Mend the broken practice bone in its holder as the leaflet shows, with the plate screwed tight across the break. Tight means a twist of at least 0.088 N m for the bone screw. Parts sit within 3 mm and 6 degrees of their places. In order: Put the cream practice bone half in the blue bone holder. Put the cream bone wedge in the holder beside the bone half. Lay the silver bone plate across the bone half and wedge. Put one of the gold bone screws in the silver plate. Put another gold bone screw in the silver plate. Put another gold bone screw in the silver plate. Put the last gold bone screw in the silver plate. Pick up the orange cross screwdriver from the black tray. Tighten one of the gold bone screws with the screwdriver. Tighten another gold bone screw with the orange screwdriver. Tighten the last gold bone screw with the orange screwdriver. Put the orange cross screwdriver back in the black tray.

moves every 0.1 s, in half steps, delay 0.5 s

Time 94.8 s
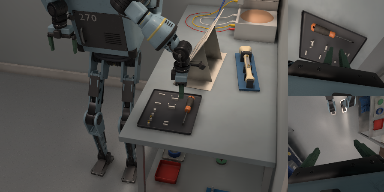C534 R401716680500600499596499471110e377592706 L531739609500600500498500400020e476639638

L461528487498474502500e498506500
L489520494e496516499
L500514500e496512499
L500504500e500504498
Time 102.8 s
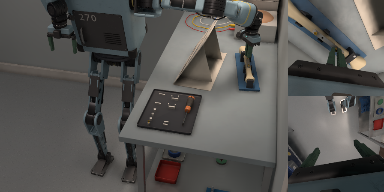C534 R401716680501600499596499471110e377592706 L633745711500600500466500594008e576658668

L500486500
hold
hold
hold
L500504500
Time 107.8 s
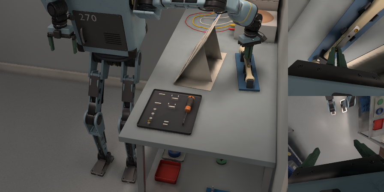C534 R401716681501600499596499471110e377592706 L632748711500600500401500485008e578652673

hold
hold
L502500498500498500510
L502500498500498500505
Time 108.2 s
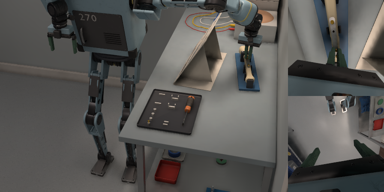C534 R401716681501600499596499471110e377592706 L633748711500600500415500553008e578651674

hold
hold
L498498502
L498486502
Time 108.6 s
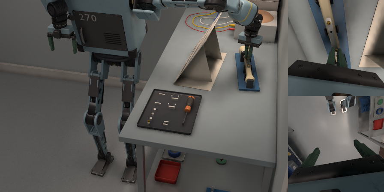C534 R401716681501600499596499471110e377592706 L633748711500600500416500555011e578651674

L499476494500498500500
L489476463500488500500
L478480429500474500500
L468480406500462500500
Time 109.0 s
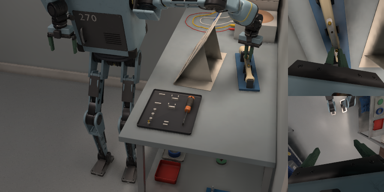C534 R401716680501600499596499471110e377592706 L633748711500600500416500555013e578651674

L463482401500458500500
L476488437500472500500e470472473
Le494478503
Le508478521
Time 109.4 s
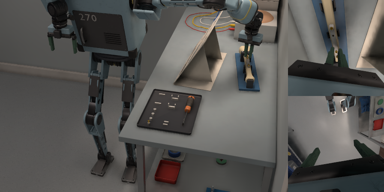C534 R401716681501600499596499471110e377592706 L630743703500600500411500546013e574647668

Le511476526
Le509476525
Le507478523
Le507478525
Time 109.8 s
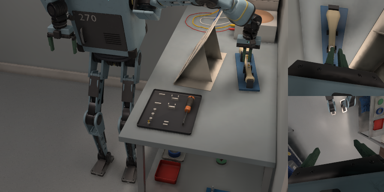C534 R401716680501600499596499471110e377592706 L625740689500600500404500526013e568641662

L497500494500496500507e501480516
L479492455500478498500e481478487
L459484412500460500500
L447482394500452500500
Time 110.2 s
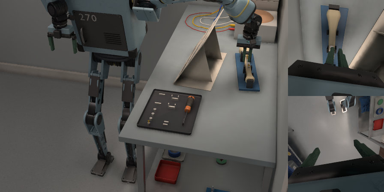C534 R401716680501600499596499471110e377592706 L625740689500600500404500527013e570635667

L441484395500450500500
L438486400500450500500
L434488403500450500500
L429490406500450500500
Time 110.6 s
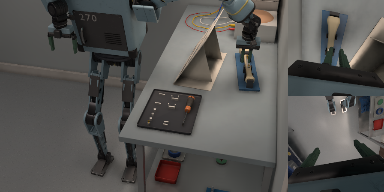C534 R401716681500600499596499471110e377593706 L621738680500600500401500511020e566631665

L425492409498450500500
L419494410498450500500
L418496414500450500500
L413498421500450500500
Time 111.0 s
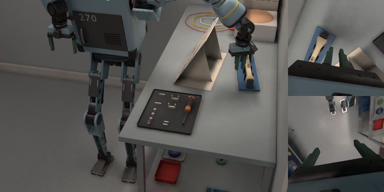C534 R401716681500600499596499471110e377592706 L607735657500600500404500473020e549628651

L410500424500450500500
L406504426498450500500
L403506431498450500500
L402508437500450500500
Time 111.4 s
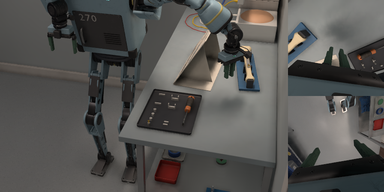C534 R401716680500600499596499471110e377592706 L590734637500600500421500439020e530629640

L401510442500450500500
L398512444500450500500
L394514447500450500500
L393518451498450500500e419518514
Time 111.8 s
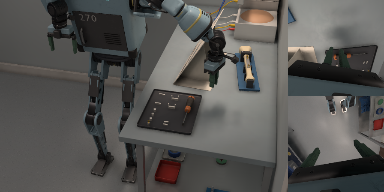C534 R401716680500600499596499471110e377592706 L569734621500600500450500413020e508633635

L392520456498448500500
L392522460500450500500
L391526462500450500500
L393528464498450500500
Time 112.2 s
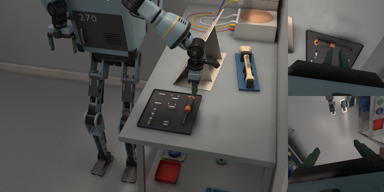C534 R401716680500600499596499471110e377592706 L546737608500600500486501401020e487639634

L400528468498452500500e451526520
L414526476500458500500e470510514
L435524480500468500500e489500506
L465520486498482500500
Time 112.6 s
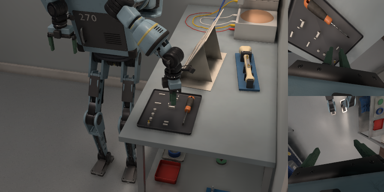C534 R401716680501600499596499471110e377592706 L522742599500600500525500403020e470645639

L491516496
hold
L500502500
L500500500
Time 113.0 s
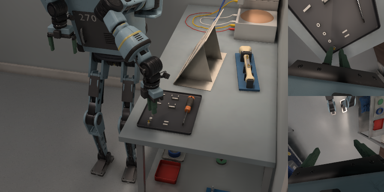C534 R401716681501600499596499471110e377592706 L502748593501600501553500415020e462649642

hold
L502504500
L502518500
L502532502
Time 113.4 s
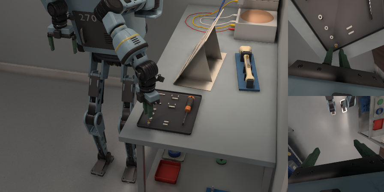C534 R401716680501600499596499471110e377592706 L501750592500600500555500417020e462649642

L500532500
L500524498
L500516500
L500510500
L500508500
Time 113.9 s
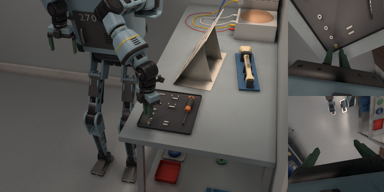C534 R401716681501600499596499471110e377592706 L501753593500600500555500417020e463652641

hold
hold
L500500500500500500480
hold
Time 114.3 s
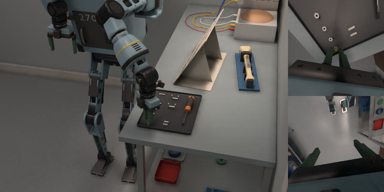C534 R401716680501600499596499471110e377592706 L501757592500600500555500417020e464655640

hold
hold
hold
hold
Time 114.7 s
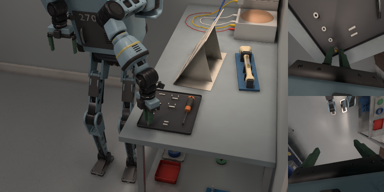C534 R401716680501600499596499471110e377592706 L501758592500600500555500417020e464655640

L500494500
L500488500
L500476500
L505468503500498500500
L530462508500486500500e514468497
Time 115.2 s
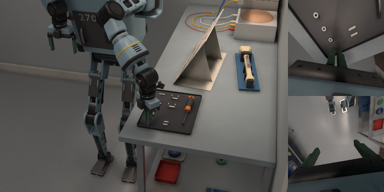C534 R401716680501600499596499471110e377592706 L501758592500600500555500417008e464655640

L562460516502472500500
L590456521500458502500
L605456525500450500500
L609460528500446500500
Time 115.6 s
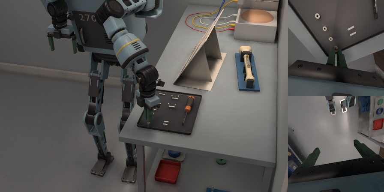C534 R401716680501600499596499471110e377592706 L502753593500600500556499417008e463652641

L611464527500446500500
L612468529500446500500e568484481
L612472533500444500500e572488482
L613476537500444498500e570494484
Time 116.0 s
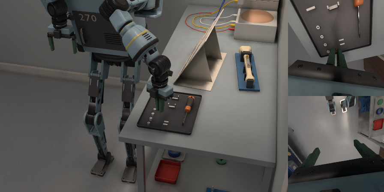C534 R401716680501600499596499471110e377592706 L520744597500600500578500437008e471645638

L612480543502446498500
L609482548500446500500
L608484552500446500500
L607488559500446500500
